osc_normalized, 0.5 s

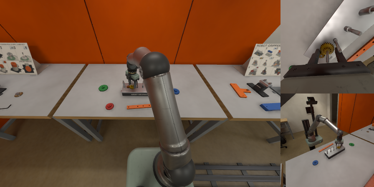R 581 205 77, -7 6 -100, -73 -69 1, 52. Camera 11 149 615, 66 -1 -75, -2 -100 0

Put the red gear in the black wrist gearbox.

[-0.012, 0.010, 0.350, 0.000, 0.000, 0.000, 0.06]
